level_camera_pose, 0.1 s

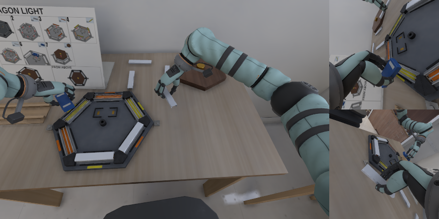R 18 426 382, -5 100 2, -91 -4 -42, 21, tips 13 23 104, 18 56 105, 4 57 105. L -333 408 331, -19 96 22, -76 0 -65, 31, tips 12 -17 104, 18 -61 105, 3 -61 105. Base. Head -8 46. Camera 497, 2 81 59, 100 -2 0
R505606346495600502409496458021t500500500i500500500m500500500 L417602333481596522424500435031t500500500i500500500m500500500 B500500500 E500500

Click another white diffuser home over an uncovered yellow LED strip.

R494607344494600502411496454006t500505499i500496499m500499500 L417602333481596522424500435016t501486497i500509498m500505499
